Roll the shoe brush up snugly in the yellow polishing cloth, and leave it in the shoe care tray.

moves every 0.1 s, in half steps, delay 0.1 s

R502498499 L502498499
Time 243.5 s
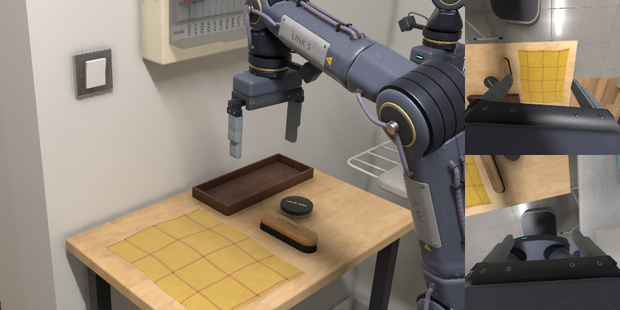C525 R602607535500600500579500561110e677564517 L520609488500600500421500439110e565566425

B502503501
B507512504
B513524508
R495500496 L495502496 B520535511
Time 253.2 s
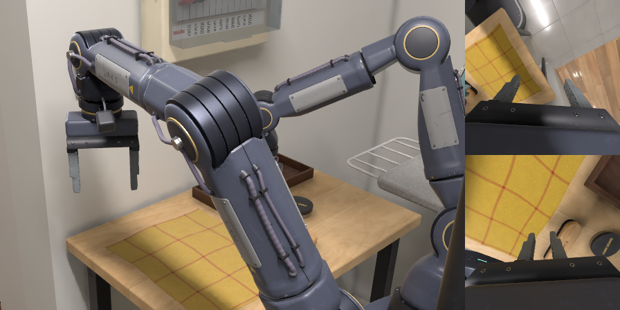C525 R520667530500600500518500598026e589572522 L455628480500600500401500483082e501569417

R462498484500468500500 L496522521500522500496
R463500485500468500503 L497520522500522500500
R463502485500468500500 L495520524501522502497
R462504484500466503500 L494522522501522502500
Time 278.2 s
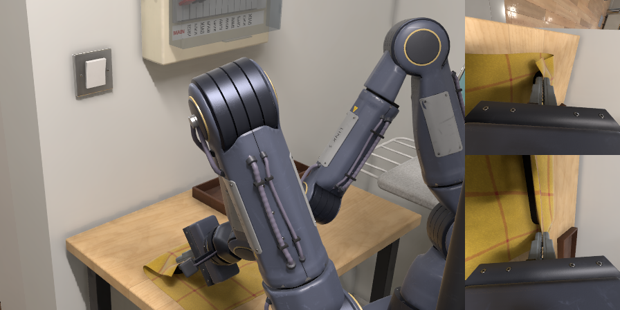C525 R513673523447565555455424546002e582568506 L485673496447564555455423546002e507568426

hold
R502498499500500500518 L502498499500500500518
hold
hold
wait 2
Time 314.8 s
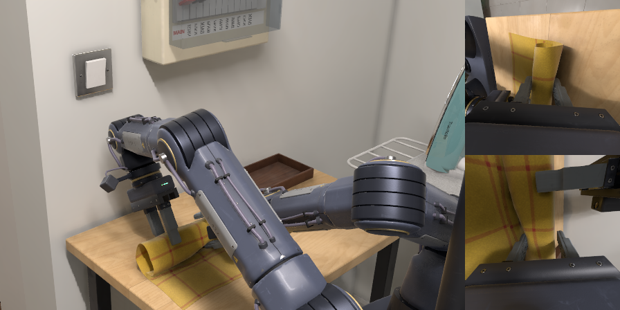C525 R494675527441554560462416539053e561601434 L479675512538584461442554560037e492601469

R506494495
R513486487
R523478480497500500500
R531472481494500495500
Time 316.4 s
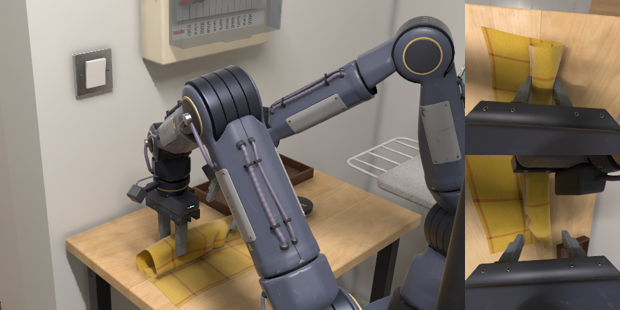C525 R503664528474593527435463566070e582566496 L480676510500600500431500572037e504576448

R497496502476500475500 L504500495525500523500
R495498504476500475500 L505498496525500523500
R494500502475500477500 L505498496525500526500
R494500502476500478500 L505498496525500526500
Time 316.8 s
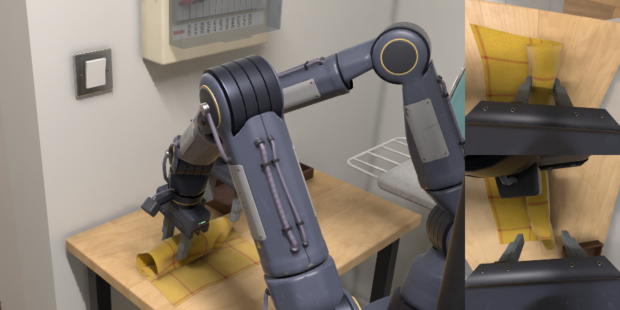C525 R503663530492599509430488571070e575571505 L480676510482596519433474569037e511570441

R492502499476500478500e447538523 L505496496524500525500
R489504499477500477500 L505498496524500525500
R489506499477500477500 L505500496524500525500
R490506497477500477500 L506500498524500522500
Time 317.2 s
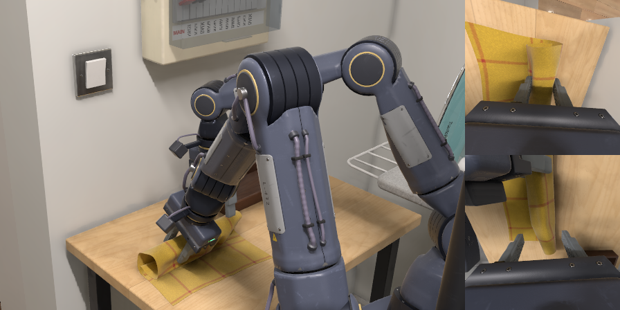C525 R500664530509599490431513571070e565579511 L481676509464586536440449562037e524566442

R489506496476502475500 L505496496525500523500
R487508493475502477500 L502492496525500526500
R486510491476500478500 L502490499526500528500
R483508485477500477500 L502492499527500525500
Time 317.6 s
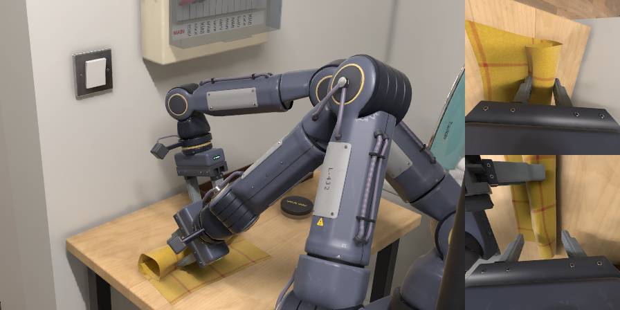C525 R497665529526593473436538567070e553592517 L482676508451571551450430551037e559576459

R485508484480500480500 L502492499521500521500
R493504490489500489500 L502494499513500513500
R499500496
L502498499
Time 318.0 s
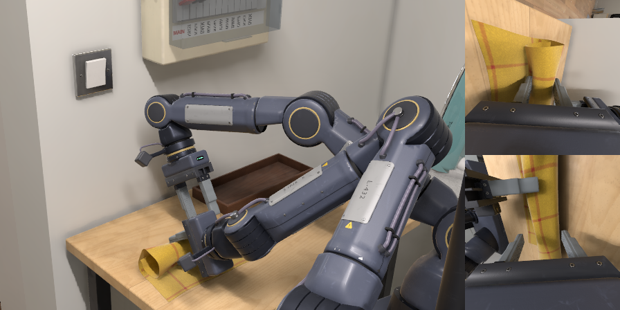C525 R494667527538584460442555560070e544608520 L482675508442555560462416539037e577593470

hold
hold
R504506495501500502512
R508512491
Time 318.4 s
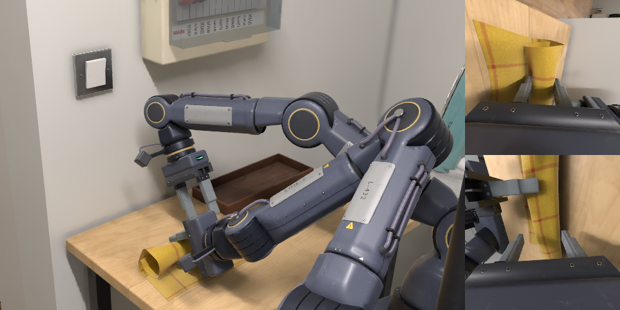C525 R494667527538583460442555560070e544608520 L482675508442554560462416539037e577594470

R510516490500500500500
R510518490
R511520489
R511518489
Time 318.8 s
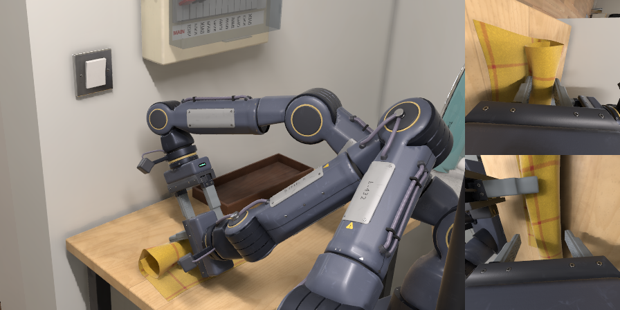C525 R496671525538584460442555560082e545606520 L482675508442554560462416539037e577594470

R510516490
R508514491
R506508495
R503502498
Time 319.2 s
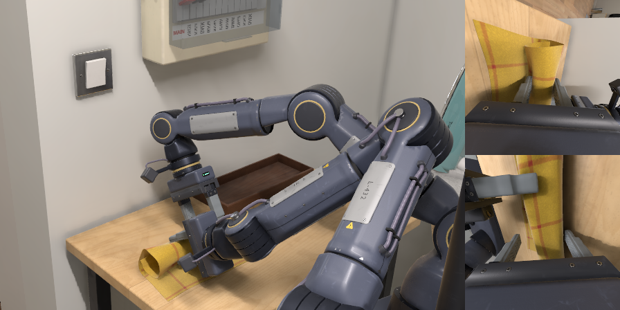C525 R498675523538584460442555560082e546604519 L482675508442554560462416539037e577594470

hold
R500498500500500500460
R502498499500500500460
R502498499500500500460
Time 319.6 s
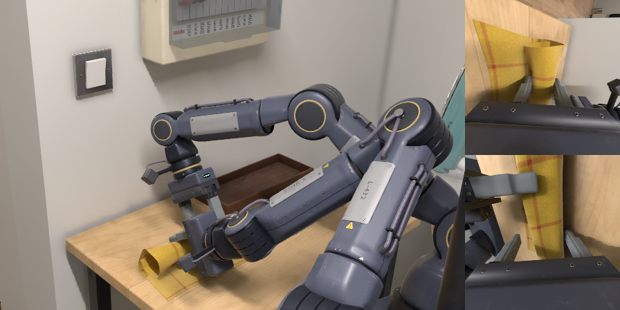C525 R498675523538584460442555560082e546604520 L482675508442554560462416539037e577594470

hold
R502498499500500500460
R502500499500500500460
R502498496500500500490
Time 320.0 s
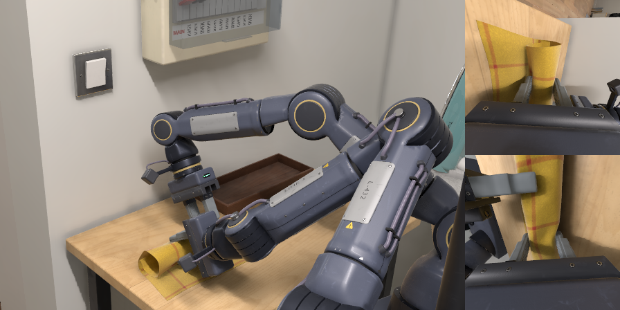C525 R498675524538584461442555560046e546604520 L482675508442555560462416539037e577593470

R502498496500500500490
R502498496500500500490
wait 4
L500498500500498500514
L500498500500498500509
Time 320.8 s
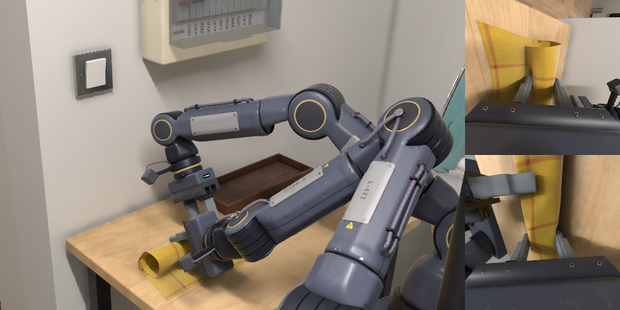C525 R498675523538584461442555561045e546603519 L482675508442555560462416540037e577593470

hold
hold
hold
hold
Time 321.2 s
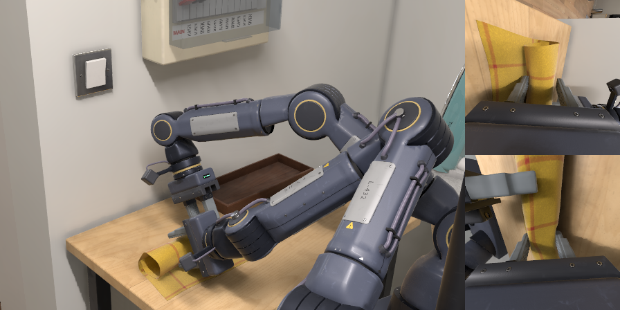C525 R498675523538584461442555560045e546603519 L482675509441555560462416539046e577593470

hold
hold
L505494494
L516486485
L523478477499500498500
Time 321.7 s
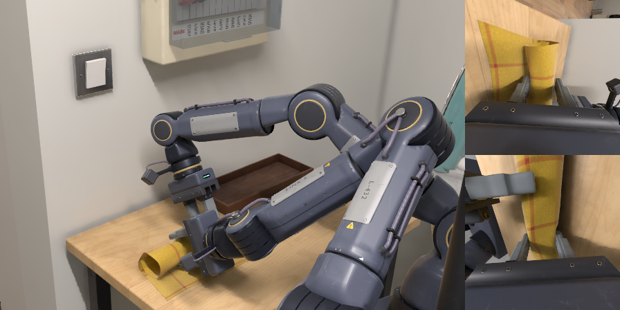C525 R498675523538584461442555560045e546603519 L483674508441555560462416539046e578593469

R502498499 L521472471495500494500
Re495502494 L513478475494500492500
Re492502486 L506488485
Re491500482
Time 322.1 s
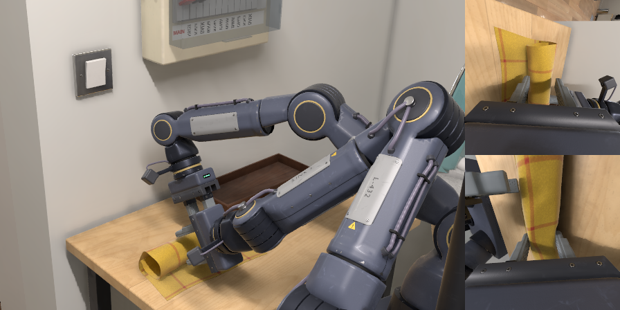C525 R498675523538584461442555560045e546603519 L486669503444559558459419542046e577583459

R502498499501500502500 L500500497497500500526
R502500499510500510500e507472477 L496496491490500490500
R502500499520500520500 L489490483481500482500
R502498496524498525500 L485488481477500477500
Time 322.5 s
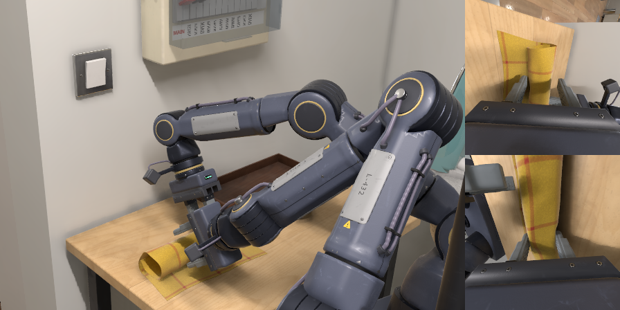C525 R498675523534587465439549563045e545601515 L486669502447564555455424546063e573578455

R502500496525498523500 L486488485476500475500
R502502499525500523500 L485488494477500477500e316452384
R500500500524500525500 L484484495477500480500e345486409
R502498499523500523500 L489486496477500480500e387504445
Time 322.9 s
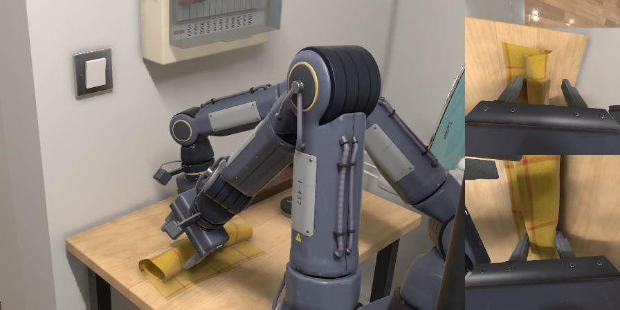C525 R498676523517597482432525569045e553588507 L482667499459581542443441558072e537562431

R503500500524500525500 L490484497477500477500
R504500499525500526500 L493488500476500475500
R504498499525500523500 L495494504476500475500
R503496498525500523500 L496496505476500475500
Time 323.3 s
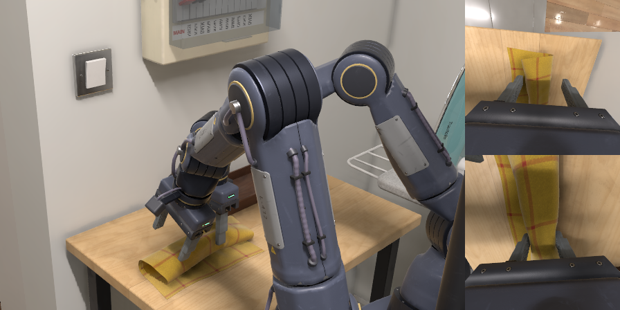C525 R498676523499600500430500572045e561578501 L479664499474593527435462566072e519563424

R502498499527500525500 L494496505476500475500
R502498499525500526500 L495496506475500477500
R502496499524500525500 L496498508475500477500
R502496499525500523500 L496500511476500475500
